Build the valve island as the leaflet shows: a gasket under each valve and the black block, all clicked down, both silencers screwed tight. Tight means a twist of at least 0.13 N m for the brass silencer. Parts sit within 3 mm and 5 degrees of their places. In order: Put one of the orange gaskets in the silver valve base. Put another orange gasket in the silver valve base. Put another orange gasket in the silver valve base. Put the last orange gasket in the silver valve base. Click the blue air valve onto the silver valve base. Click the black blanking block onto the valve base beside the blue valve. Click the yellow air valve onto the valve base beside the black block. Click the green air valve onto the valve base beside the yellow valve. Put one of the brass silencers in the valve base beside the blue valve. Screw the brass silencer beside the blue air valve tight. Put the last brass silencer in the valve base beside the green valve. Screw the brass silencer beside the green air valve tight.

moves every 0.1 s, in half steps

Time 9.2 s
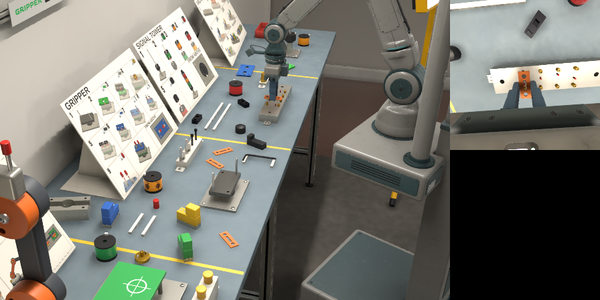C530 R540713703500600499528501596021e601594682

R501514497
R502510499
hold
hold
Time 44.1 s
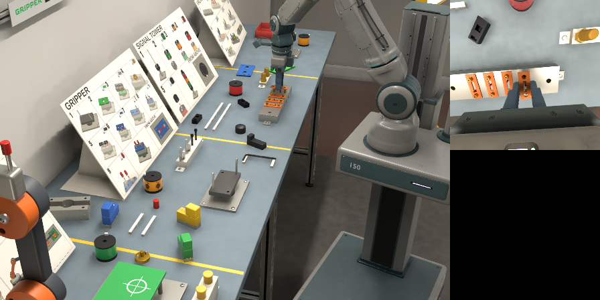C530 R547715730500600500528500596021e577602666

hold
hold
R504506499
R506512501498502500500
R504514501
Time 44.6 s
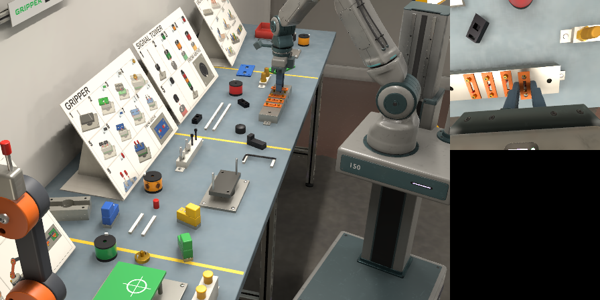C530 R548716730500600499528501596021e577602667

R502510502500500500500
R500508500502496500500
R500508500500494500500
R500508500500502500500
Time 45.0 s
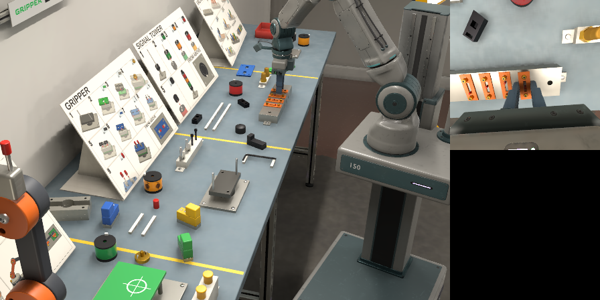C530 R547718730500600499526501597021e576603668

R500506500500510500500
R500504500500506500500
R500502500500498500500
R500502500500496500500
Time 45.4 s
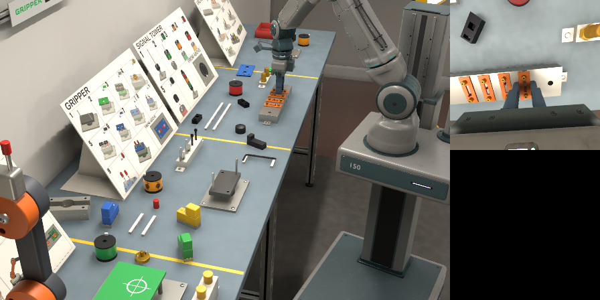C530 R547719730500600499529501596021e576604668

hold
hold
R500500500500500500515
R500500500500500500511
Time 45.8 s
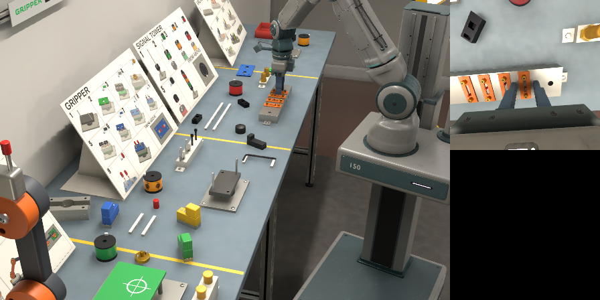C530 R547719730500600499528501596034e576604668

hold
hold
R500494500
R500482500
R494460491500500500505
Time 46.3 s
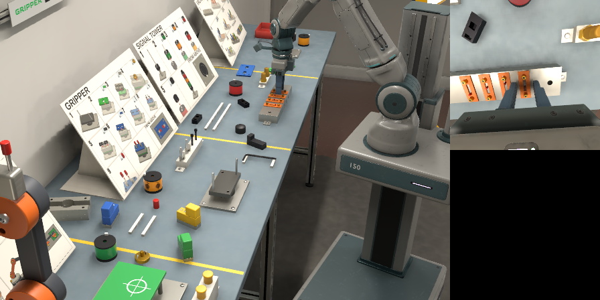C530 R547717730500600499528501596032e576603667

R483438475
R464440452500498500506
R447464426
R437488412500498500503
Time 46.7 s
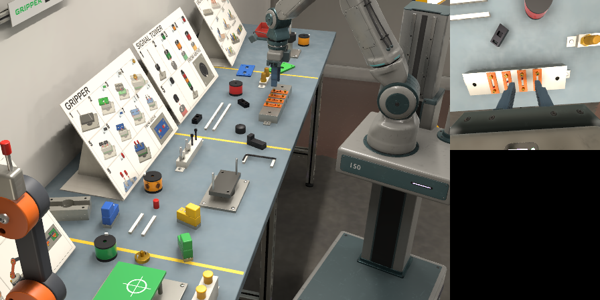C530 R541707721500600499527501596038e580598659

R436498408
R438498408500498500504
R436498406
R434498407500498500503
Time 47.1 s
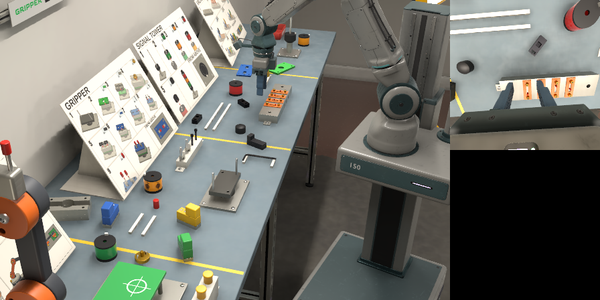C530 R528707702500600500526500596045e579598650

R432496407498498500500
R434496407498498500504
R435498404
R435500404500498500503
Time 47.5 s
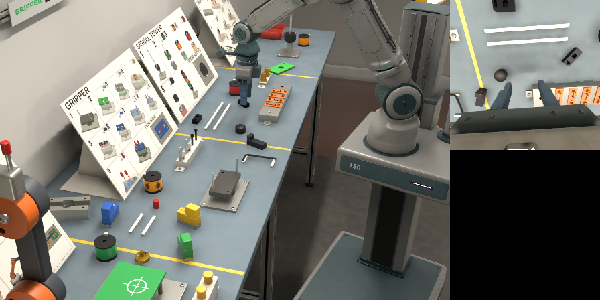C530 R514706683500600499525501597052e576599642

R431502405
R432500407500498500504
R434496407
R436496406500498502503
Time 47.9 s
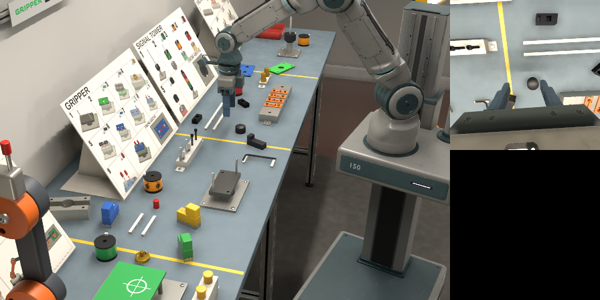C530 R500706664500600500524500597059e570603634

R436500406
R436500406498498500503
R437500406498498500500
R437500406500498500504
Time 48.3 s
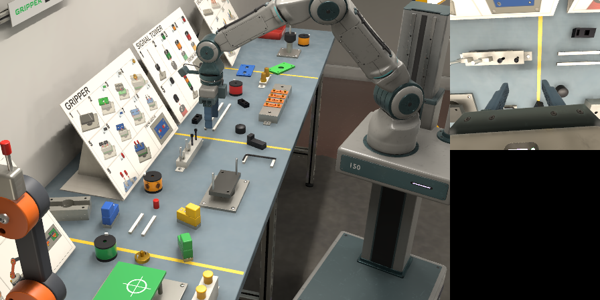C530 R487706644500600499523501597065e564608627

R436502406500498500500
R434500409500498500503
R432498411
R435496415498498502503
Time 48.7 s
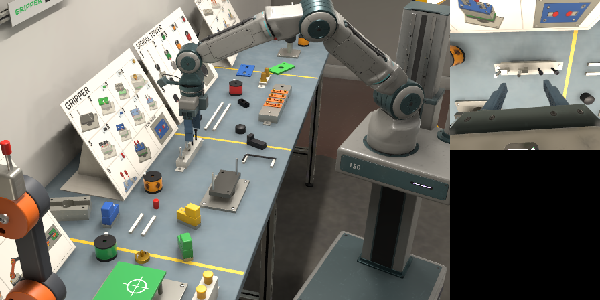C530 R474705625500600500522500598072e556618619

R440500418
R451500434500498500500
R462500452500498500500
R476500472
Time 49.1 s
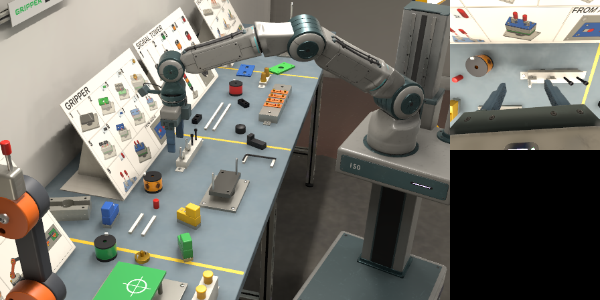C530 R463705611500600500520500598075e549629615

hold
R498500498500500500504
R500500500
hold
